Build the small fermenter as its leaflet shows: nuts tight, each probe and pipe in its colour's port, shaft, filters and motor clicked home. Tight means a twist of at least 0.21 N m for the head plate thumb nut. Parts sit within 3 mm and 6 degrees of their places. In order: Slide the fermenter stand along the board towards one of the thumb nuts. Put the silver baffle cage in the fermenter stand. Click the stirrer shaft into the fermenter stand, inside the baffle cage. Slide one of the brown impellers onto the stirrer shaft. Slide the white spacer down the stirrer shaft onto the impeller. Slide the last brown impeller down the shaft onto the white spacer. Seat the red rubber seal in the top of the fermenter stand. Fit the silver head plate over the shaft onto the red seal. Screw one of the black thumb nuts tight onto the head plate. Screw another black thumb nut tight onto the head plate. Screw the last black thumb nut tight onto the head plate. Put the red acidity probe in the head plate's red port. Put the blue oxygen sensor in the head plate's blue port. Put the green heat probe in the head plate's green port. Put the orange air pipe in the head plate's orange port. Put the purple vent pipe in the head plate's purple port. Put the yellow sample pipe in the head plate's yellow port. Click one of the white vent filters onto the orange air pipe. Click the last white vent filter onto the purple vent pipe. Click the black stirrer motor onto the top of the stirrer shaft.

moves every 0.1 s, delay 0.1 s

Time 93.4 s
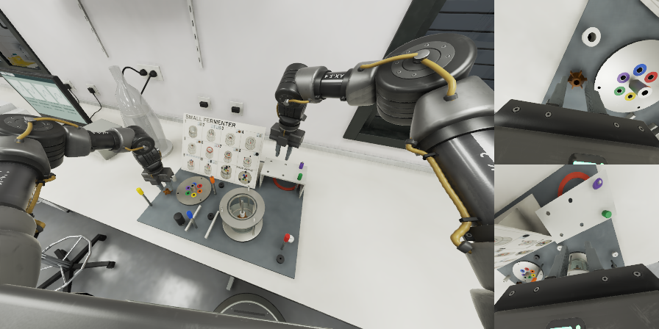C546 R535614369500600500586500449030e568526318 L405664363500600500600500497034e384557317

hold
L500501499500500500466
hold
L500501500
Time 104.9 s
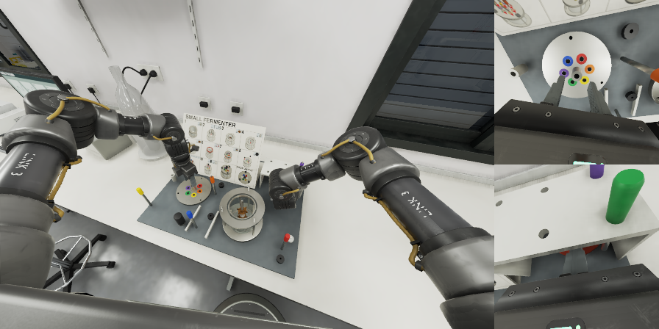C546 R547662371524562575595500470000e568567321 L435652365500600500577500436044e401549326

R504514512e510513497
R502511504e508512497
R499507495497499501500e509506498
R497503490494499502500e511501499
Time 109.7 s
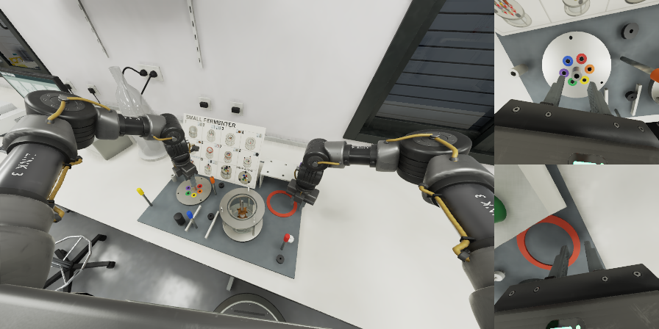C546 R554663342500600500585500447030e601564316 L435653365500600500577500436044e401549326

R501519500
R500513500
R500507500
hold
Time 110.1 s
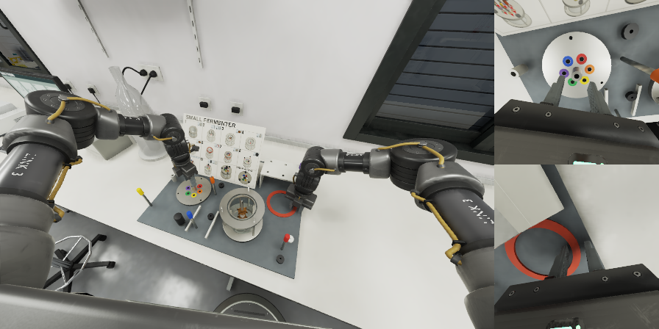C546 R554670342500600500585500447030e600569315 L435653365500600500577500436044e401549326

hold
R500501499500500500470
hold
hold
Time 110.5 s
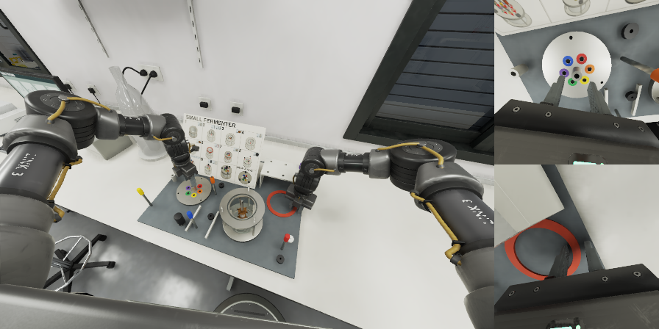C546 R554670342500600500585500447025e600570315 L435653365500600500577500436044e401549326

hold
hold
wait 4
R499499495
R497498488e502497500
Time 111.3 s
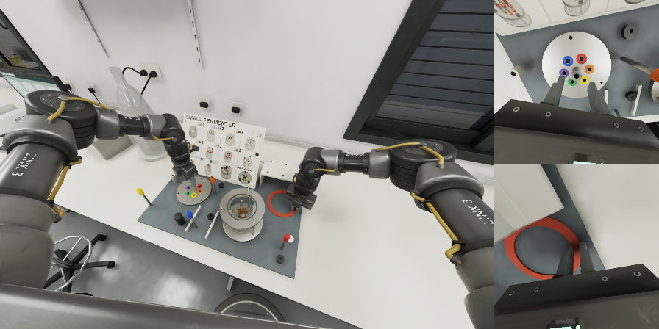C546 R554670342500600500585500447012e600570316 L435653365500600500577500436044e401549327

R494496482e502497500
R492494479e504497499
R494486484e503493500
R497478492e505485500
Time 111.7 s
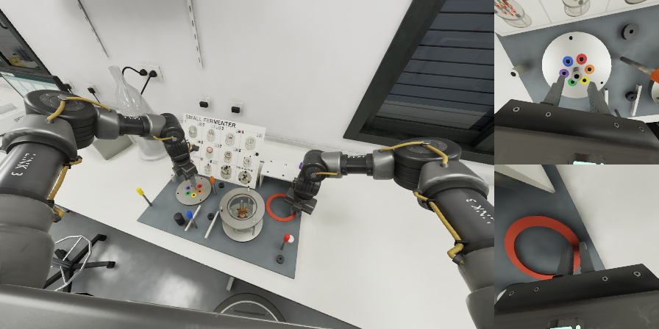C546 R553669336500600500585500447012e601568315 L435653365500600500577500436044e401549326

R500476497
R500481499
R500490500
R500497499
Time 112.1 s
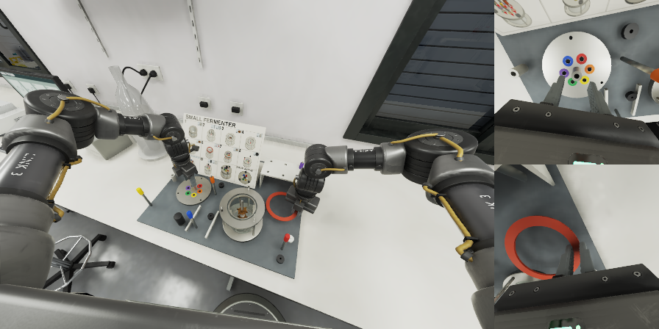C546 R552659333500600500585500447012e603563315 L435652365500600500577500436044e401549326

hold
hold
R500490501500499500500
R500478501500498500500
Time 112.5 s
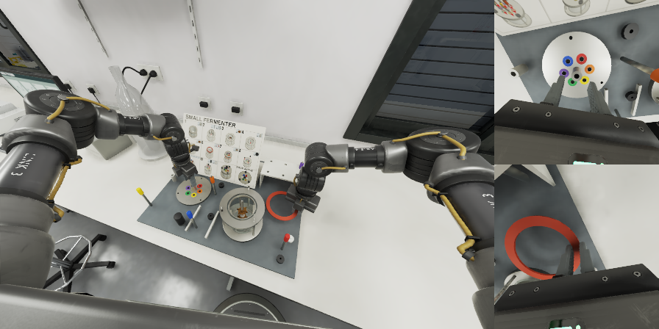C546 R552659332500600500585500447012e603562315 L435652365500600500577500436044e401549326

R500464501500497500500
R499454500500496500500e502460499
R496449500500495500500e496451499
R492448499499494500500e493447497
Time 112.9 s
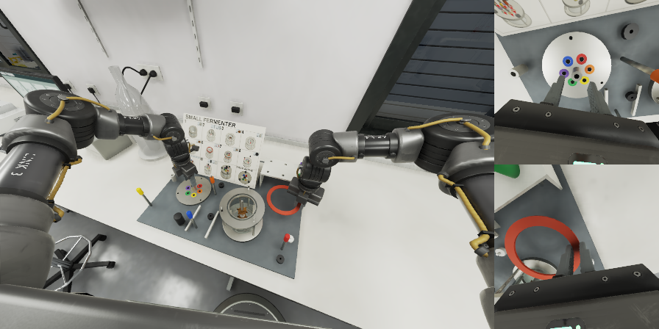C546 R551645333500600501587500451012e604551315 L435652365500600500577500436044e401549326

R483452498499494500500e484451498
R473459495500494500500e478462500
R462472491500494500500e470477505
R454486487500494500500e462490509
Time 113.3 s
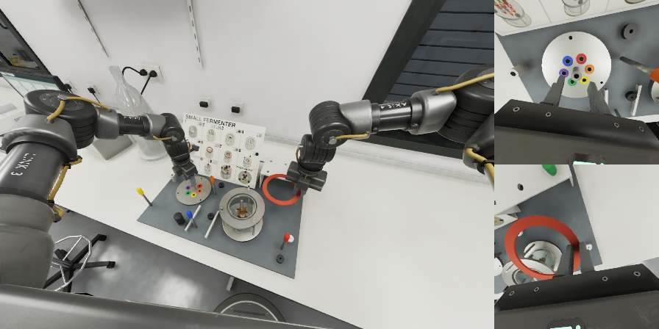C546 R544625332500600501591500458012e598531314 L435652365500600500577500436044e401549326

R449496486500494500500e456496510
R448500485500495500500
R451501486500495500500
R455504488500495501500
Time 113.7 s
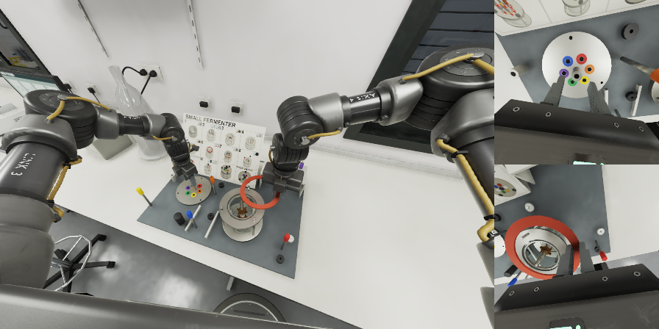C546 R524621326500600500594500466012e580528318 L435652365500600500577500436044e401549326

R471510492
R488516497
R498512500
hold
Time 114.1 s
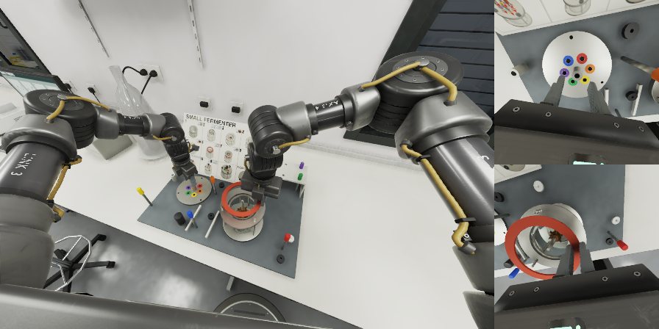C546 R511624322500600500595500470012e568532320 L435652366500600500577500436044e402549327

hold
hold
hold
hold
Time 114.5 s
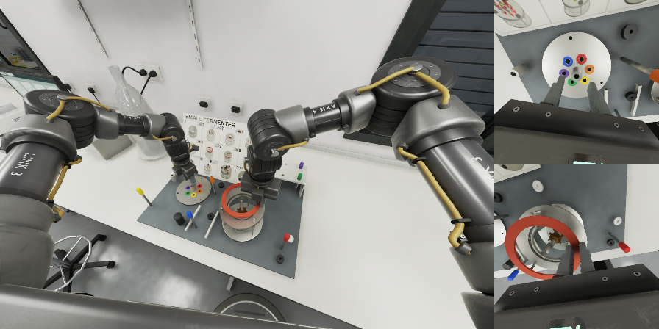C546 R511626322499600500595501470012e567533320 L435652365500600500577500436044e401549326

R501500500
hold
hold
R500503499
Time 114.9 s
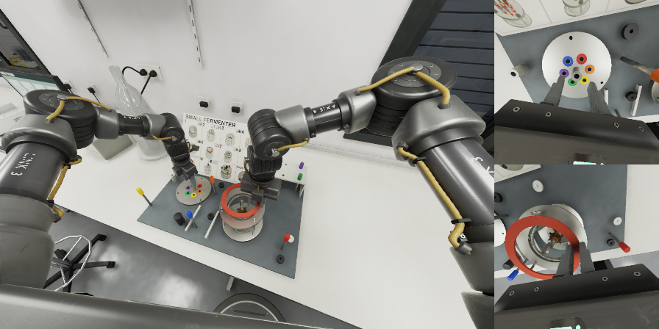C546 R511626322499600500595501470012e567533320 L435652365500600500577500436044e401549326

R500506499
R501508499
R501507500
R501506500
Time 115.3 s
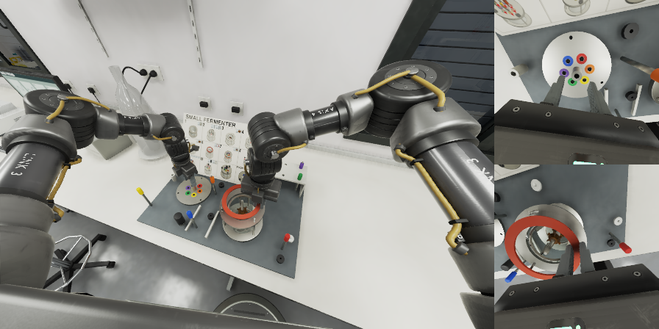C546 R511628322500600500595501470012e567535320 L435652365500600500577500436044e401549326

R500505500
R500504499
hold
hold
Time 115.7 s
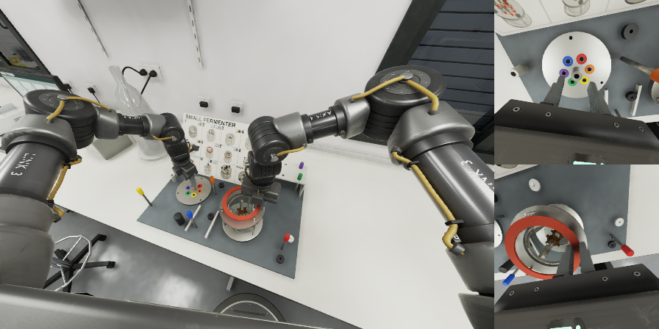C546 R511630322499600500595501470012e567536321 L435652365500600500577500436044e401549326

hold
hold
R500506500
R499513500
R499515500
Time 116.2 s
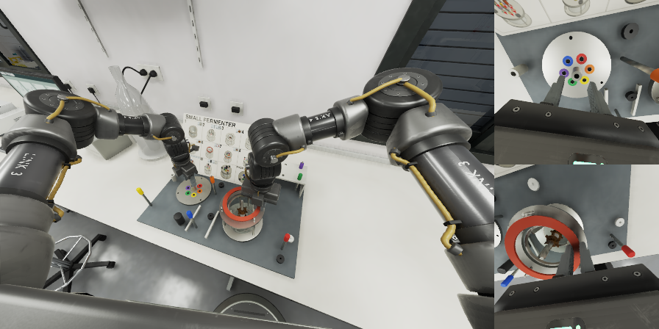C546 R511633322500600500595501470012e567537321 L435652365500600500577500436044e401549326

R500512499
R500506499
R500502500500500500514
R500500500500500500509
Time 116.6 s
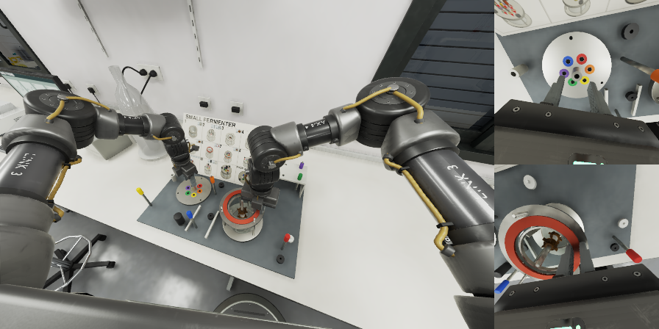C546 R511637322499600500595501470012e566541321 L435652365500600500577500436044e401549326

hold
hold
hold
hold
R501490499 L501509500
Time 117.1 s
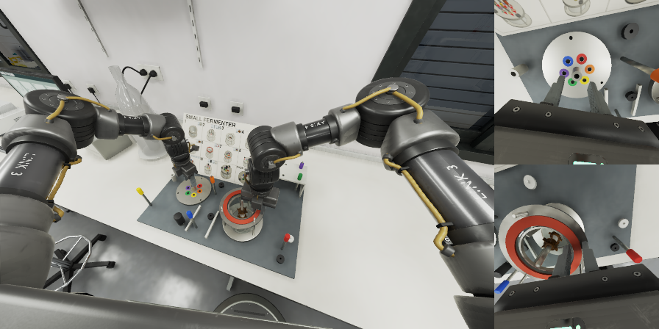C546 R511637322499600500595501470021e566541321 L435652365500600500577500436044e401549326

R502478498 L502518500
R506467492501502499500e505470494 L501520500
R511461484502504499520e509466492 L501518500
R518468472503505499500e512464490 L500516499
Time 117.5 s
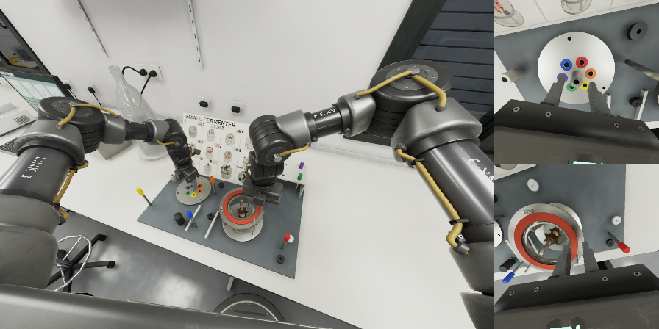C546 R513626319500600502595500468021e568534320 L436659366500600500577500436044e403553327

R524481462502506499500e511469490 L501514499
R528497458502506498500e509485495 L501513500
R528511459502506498500e503500500 L500513500500500500460
R524527465502506498500 L499509500500500500460
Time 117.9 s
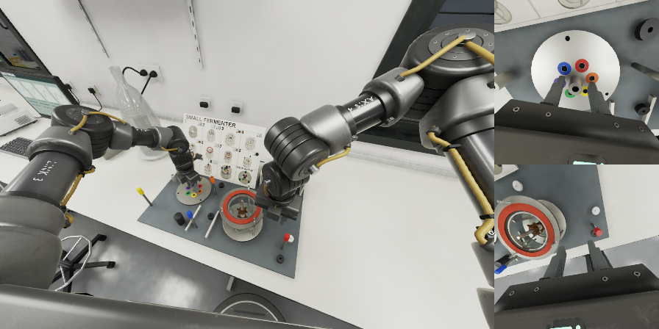C546 R523621304502600506592501460041e572523317 L436666366500600500577500436044e404558328

R517538473502506498500 L500503500500500500460
R512547481502506498500
R508550489502505499500 L500500500500500500471
R505551492502505499500
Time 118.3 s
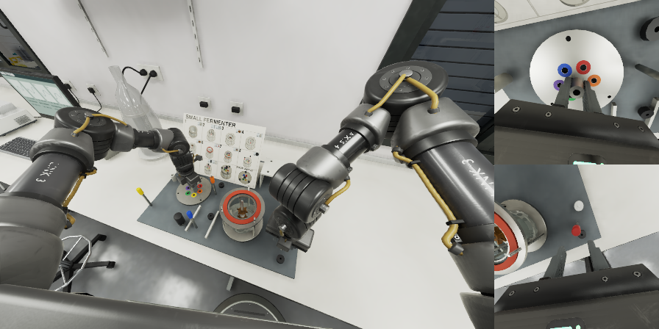C546 R530638294505599509588500452041e567535320 L436667366500600500577500436022e405559328

R503548493502504499500
R502537494502503499500e486536501 Le501500500
R502525495502502499500 L501498500
R501512497 L501488500
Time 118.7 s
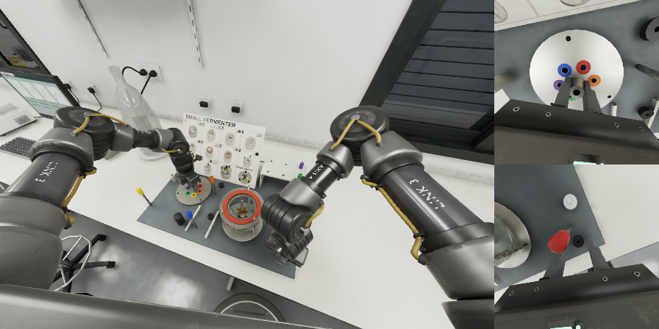C546 R531656291507599511585500448041e562555322 L435667365500600500577500436022e405559328

L501476500
L501468501
L500466500
L500477499
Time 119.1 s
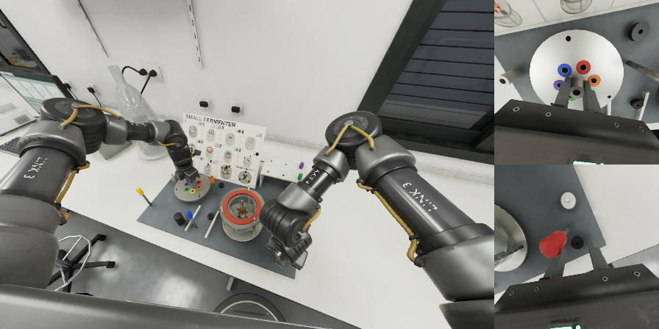C546 R532658291507599512585500447041e560558322 L436658366500600500577500436022e403554327

hold
hold
hold
hold
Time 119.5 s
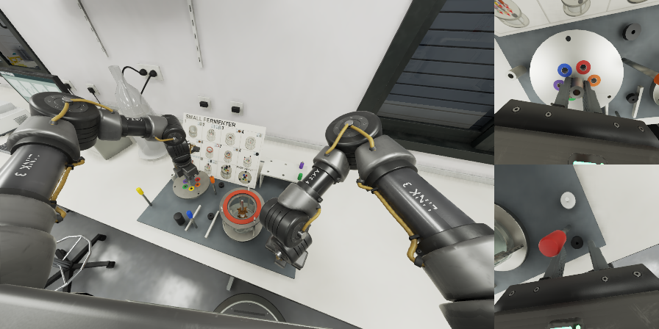C546 R532658291507599512585500447041e560558322 L436654366500600500577500436022e402550327

R501500499500501500500 L501497499
L501496499
R500500499500500500500 L502496499
hold
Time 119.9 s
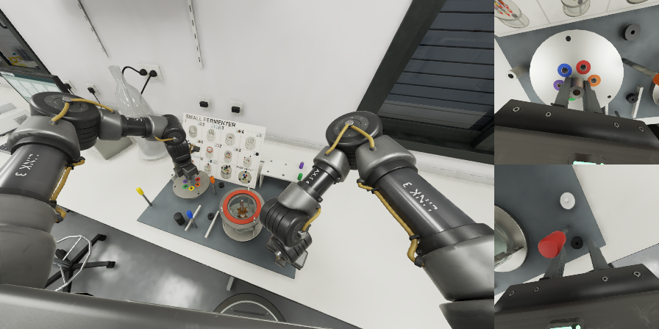C546 R532658291507599512585500447041e560558322 L436654366500600500577500436022e402550327

hold
hold
R499491501500500500514
R498480503499500501500
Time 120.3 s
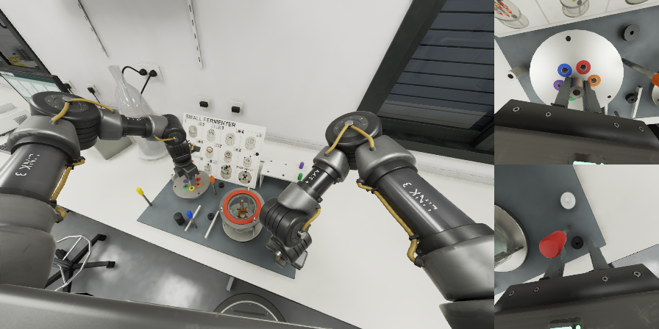C546 R532658291507599512585500447041e560558322 L436654365500600500577500436022e403550327

R496467505
R494458506498499501500 L500498499
R491452508498499501500
R488453511497499501500
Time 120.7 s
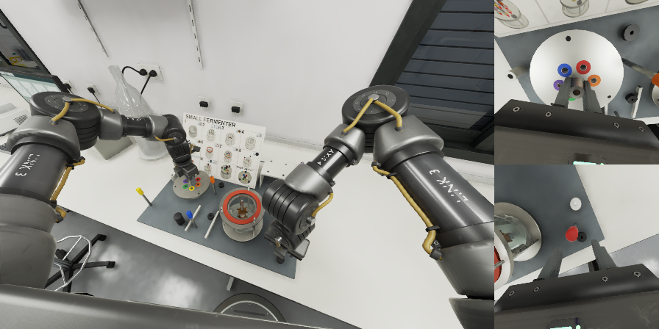C546 R530645293506599510585500447055e563545321 L436654365500600500577500436022e402550327

R484457516497499502500e512458491
R478462522497499502500
R473473528497499502500
R468482533497499502500
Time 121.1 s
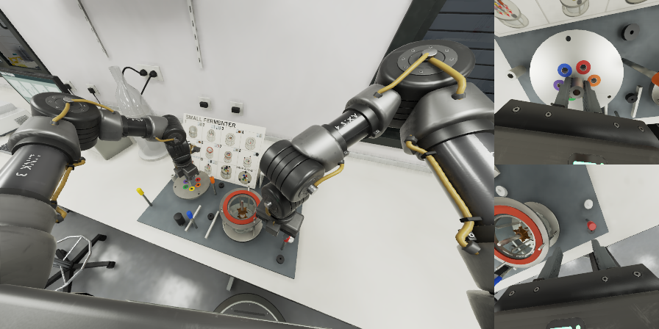C546 R521625302504600506586500449055e567528318 L436654365500600500577500436022e402551327

R465493535498499502500
R464500535498499501500
R465505535498499501500
R468507534499499502500
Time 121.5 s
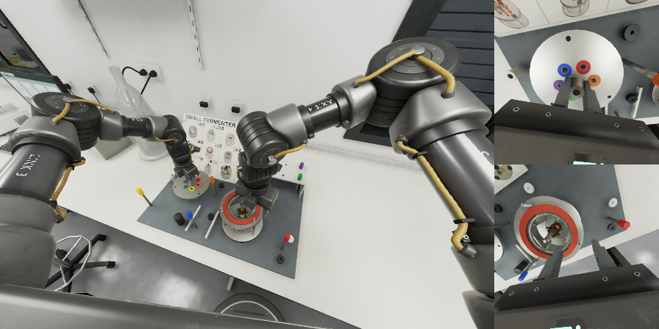C546 R506623316502600501587499450055e562527318 L436654365500600500577500436022e402551327

R476507526
R485506516500500501500
R493504508
hold
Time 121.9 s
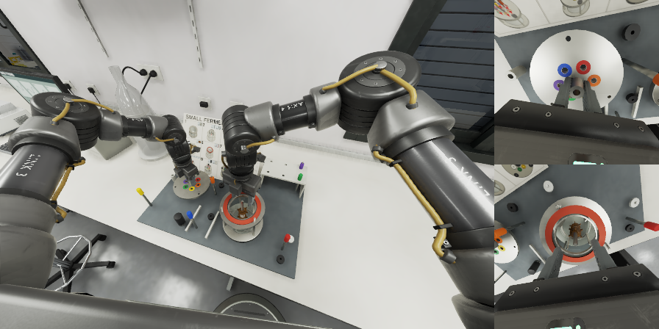C546 R497626326500600500587500451055e553531318 L436654365500600500577500436022e403551327

hold
hold
R500510499e497503500
R500521499e496512502
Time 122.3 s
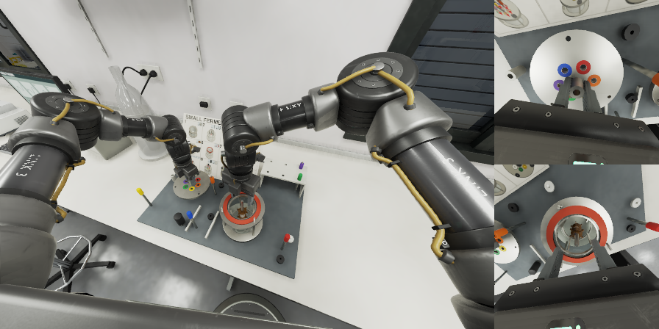C546 R496626327500600500587500451055e552532318 L436654365500600500577500436022e402551327

R501526499
R500525500
R501521499
R501515499500500500539
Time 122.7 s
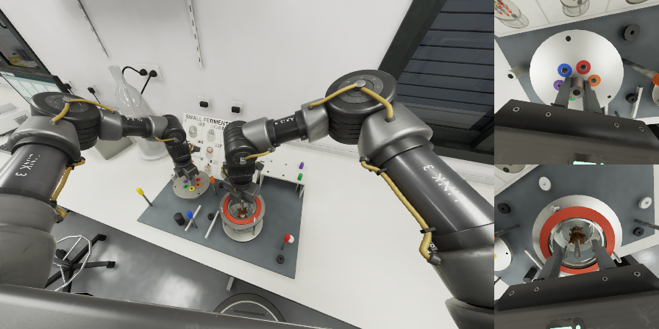C546 R496635327500600500587500451055e551538319 L436654365500600500577500436022e403550327

R501508499
hold
hold
hold
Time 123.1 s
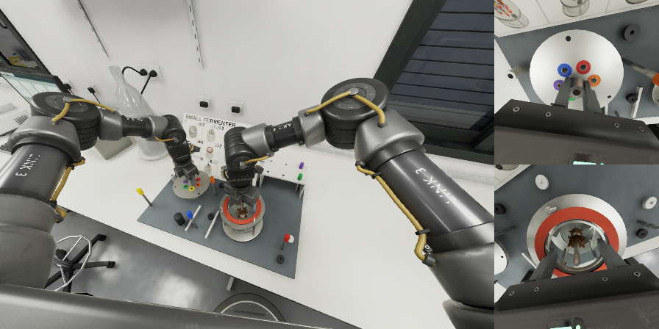C546 R496640327500600500587500451076e550541319 L436654365500600500577500436022e403551327

hold
hold
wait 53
R500499499500508500500
R500499499500517500500
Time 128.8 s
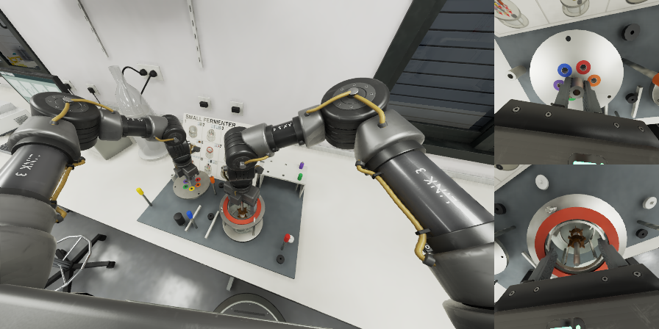C546 R496640327500600500586500450078e550541319 L436654365500600500577500436022e403551327

R501499499500520500500
R501499499500520500500
R501500499500520500500
R500500499500520500500
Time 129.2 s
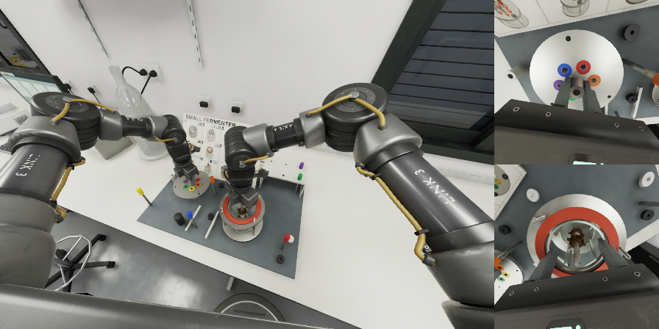C546 R497640326500600500568500427078e551543320 L436654365500600500577500436022e402551327

R500499499500520500500
R500499499500518500500
R500499499500511500500e500499500
R501499499
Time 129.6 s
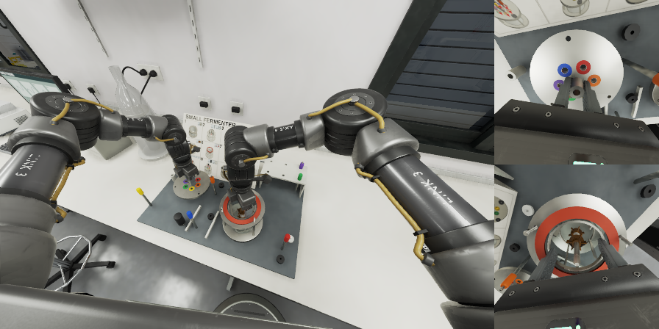C546 R496640326500600500546500411078e552546320 L436654365500600500577500436022e403551327

R501499499500501500500
hold
hold
R500500499500500500490
R500500499500500500490
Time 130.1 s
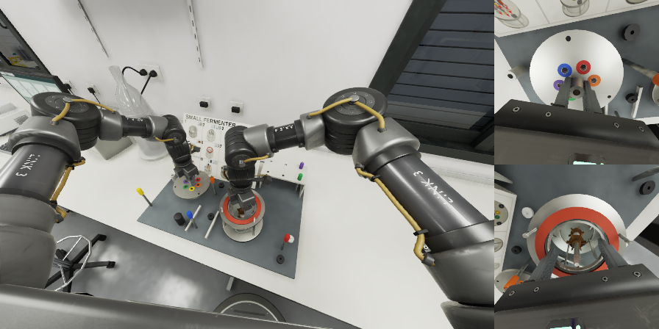C546 R497640326500600500544500410078e552545320 L436654365500600500577500436022e403551327

R500499499500499500490
R500499499500499500490
R501499499500500500492
R501500499
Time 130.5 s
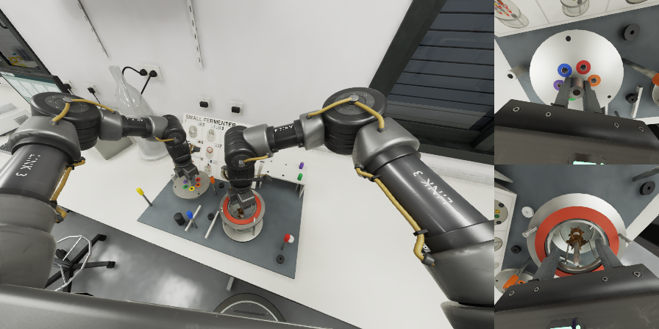C546 R496640326500600500544500410066e552545320 L436654365500600500577500436022e403551327

hold
hold
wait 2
R500488499 L500487499
R501474498501498500500 L500474498
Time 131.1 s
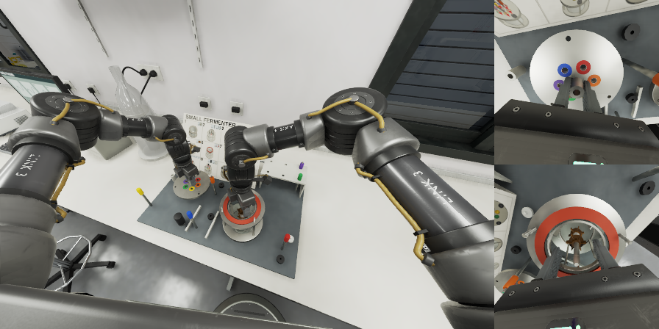C546 R497639326500600499544499410060e552545320 L436654365500600500577500436022e403551327

R506461493501495499500e505464495 L501460498
R513453485501493498482e509451491 L503450498
R522457476501492498500e516457491 L507445496
R529466468501491498500e523466492 L513444493500501500500
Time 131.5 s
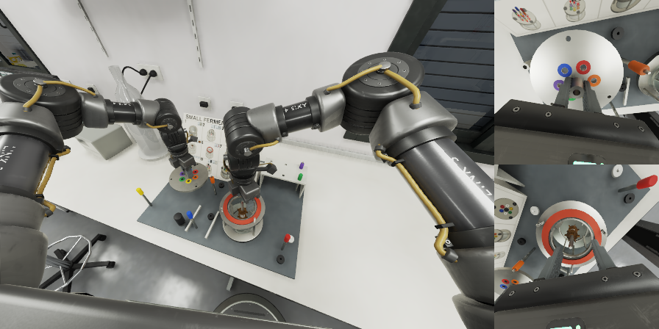C546 R500623323502600501551500414047e554531318 L437637365500600500577500436022e400541325

R535481463501491498500 L523452487
R538493461501490498500 L532463482
R538506460501490497500 L539478476
R536517462501490497500 L543490472
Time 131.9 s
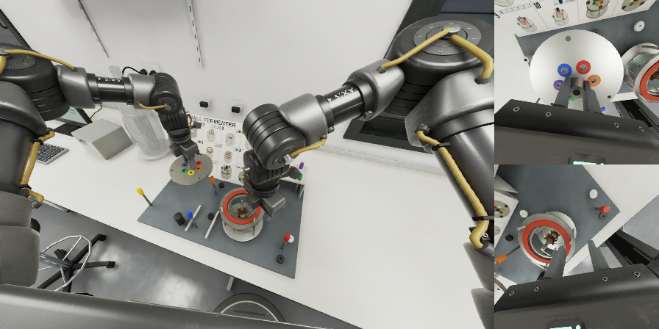C546 R515616308504600504563501422042e565521316 L447619359500600500576500435022e402529323

R529531468501490498500 L544497469500501500500
R522541475501490498500e490524508 L544499469
R516548483501490498500e480528507 L545499470
R512551489502491498500e482540509 L545498470
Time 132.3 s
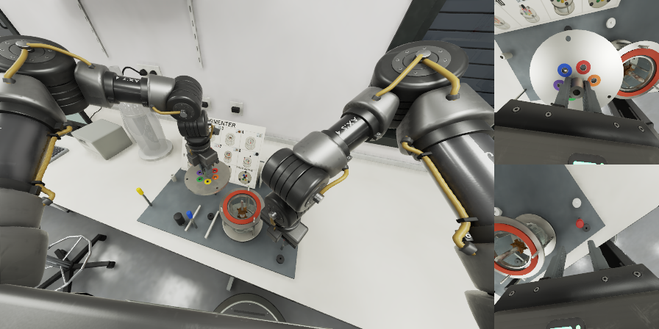C546 R526630295506600507574500432042e565528318 L466619346500600500576501435022e411527326

R509552492502492498500e487551509 L546497471
R508551493502492498500e489552506 L547497470500501500500
R507541494502493499500e492543503 L548499469
R505528495501495500500e498528501 L544502471
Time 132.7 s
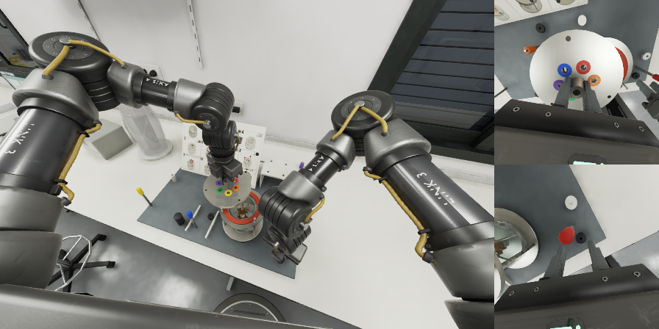C546 R530652292508599510581499442042e559547321 L486618334499600500576501434022e427527329

R502513497e500512500 L529507479
Re500504500 L514510488
L503507496
R499499500
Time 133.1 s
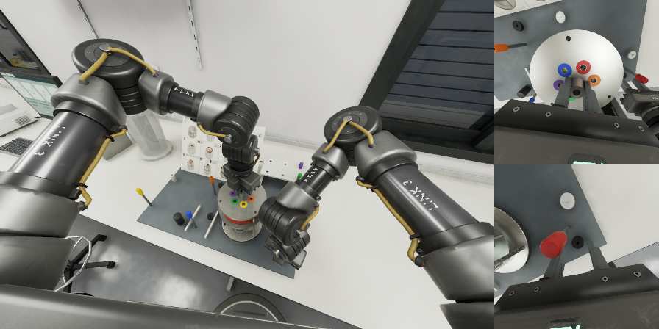C546 R531657291507599511583500444042e558554322 L496622327499600500575501434022e440529330

hold
hold
hold
hold
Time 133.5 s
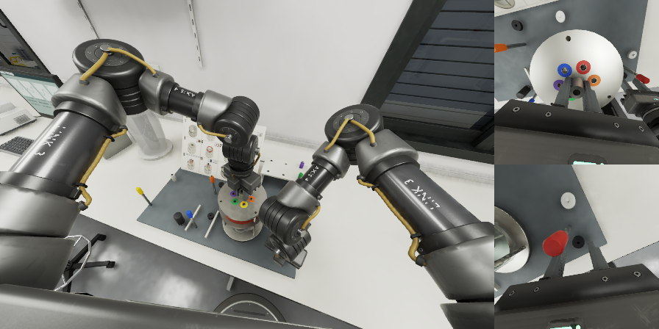C546 R531657291508599511583500444042e559554322 L497622327500600500575500434022e441529330

hold
R498500500 L498499500
hold
hold
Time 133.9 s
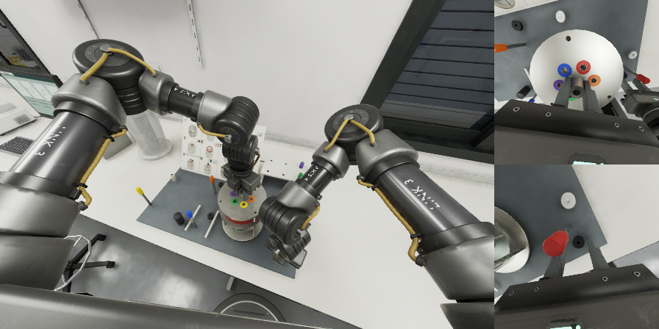C546 R531657291508599511583500444042e559554322 L497622327500600500575500434022e441529330

hold
L500502498
L499507498
R500500500 L499508498
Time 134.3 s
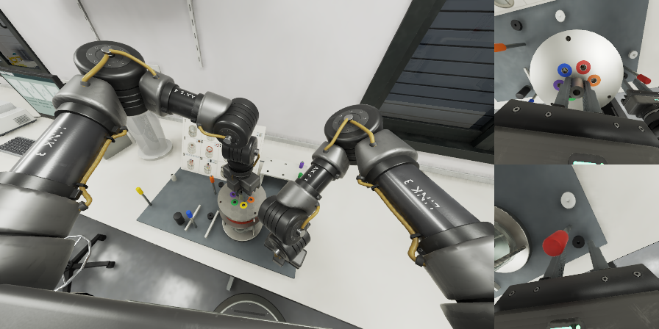C546 R531657291508599511583500444042e558554322 L496623327500600500575500434022e440530331

L499506498
L500506498
L500506498
hold
